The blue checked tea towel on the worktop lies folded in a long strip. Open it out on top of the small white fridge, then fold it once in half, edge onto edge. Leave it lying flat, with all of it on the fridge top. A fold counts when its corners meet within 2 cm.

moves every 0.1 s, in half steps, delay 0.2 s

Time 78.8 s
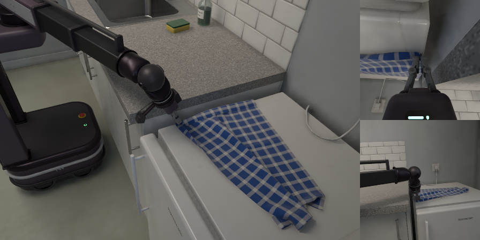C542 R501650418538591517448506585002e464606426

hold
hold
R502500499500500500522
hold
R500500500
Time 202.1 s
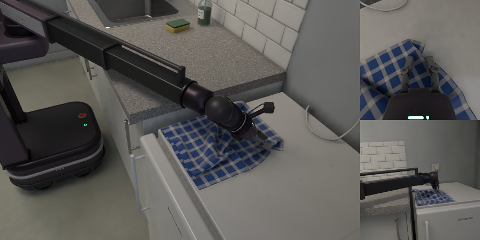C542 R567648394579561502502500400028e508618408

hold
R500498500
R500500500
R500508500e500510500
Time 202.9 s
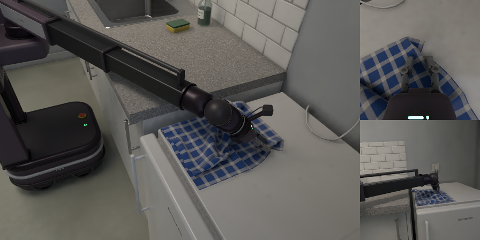C542 R566652394579562502502500400028e508621408

R504510499501500502497
hold
hold
hold
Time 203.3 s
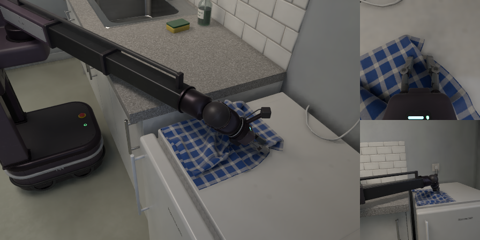C542 R566652394580560502502500400027e508624408

R503512500
hold
hold
hold
R505512496499498506500
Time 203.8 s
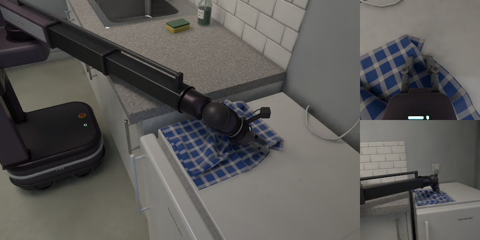C542 R566652394580560501502500400026e507624408

R504512492499496506508
R504512489
R504512486501500507514
R503512487
R501512489499498506508
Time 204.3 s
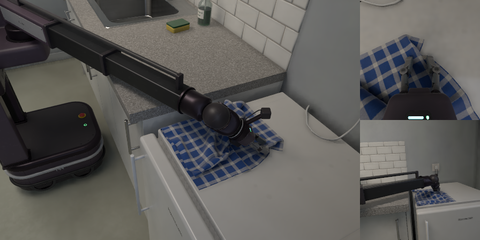C542 R566653393580560502503500400033e508624407

R501512489
R501510489497500503507
hold
R502508493
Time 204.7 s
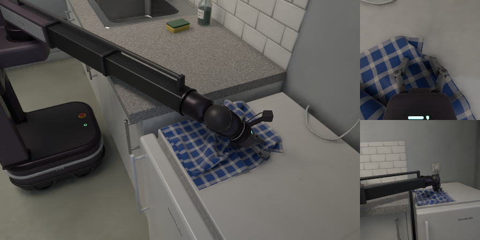C542 R566653392579562503503501400048e508624405

R502508496498500504497
hold
R502506496497498503496
hold
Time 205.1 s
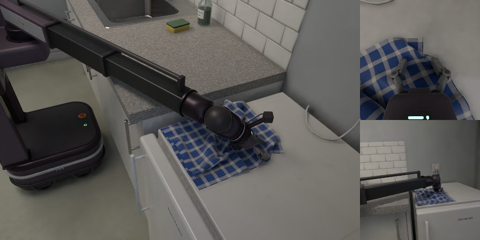C542 R566654391579562503503501400055e509624404

R502508496498500501496
R502508496497500503508
R502508496497500503515
R502508496497500503490
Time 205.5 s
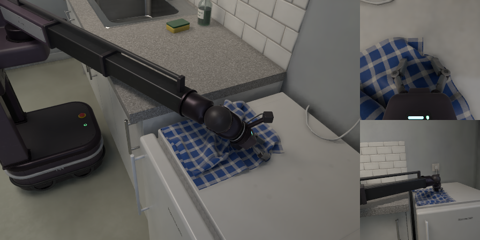C542 R566653391579562503503501400053e508624404

R503506497498500501490
R500502497498500501490
R502506496
R503506497497500503495
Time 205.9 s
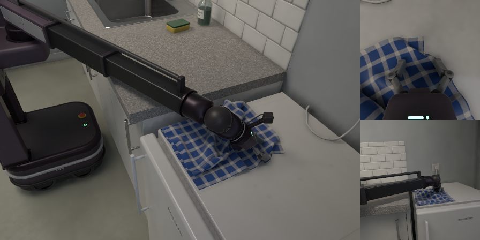C542 R566654391578562503503501400058e508624404

hold
R503498497496500495500
R503490497495500488500
R500476500493502482500
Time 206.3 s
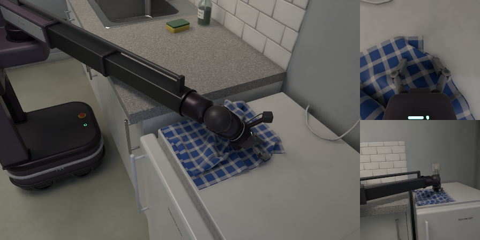C542 R566653391579562503503501400055e508624404

R497462503492504475500
R497464503494504477500
R498474501496502483500
hold
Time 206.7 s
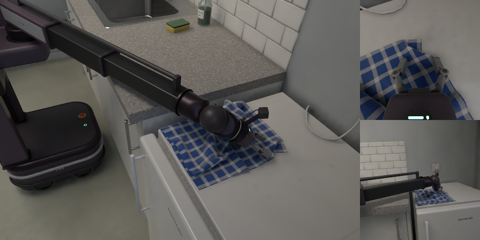C542 R566649391586551500501497400053e505624406

R500494500499500496506
hold
hold
R500500500500500500497
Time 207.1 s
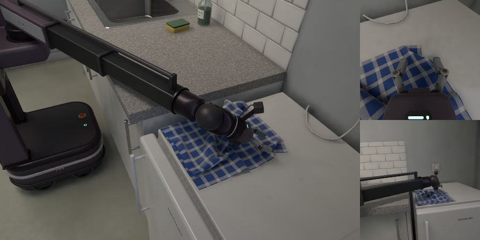C542 R566646391590544498500495400054e503624408

hold
hold
hold
hold
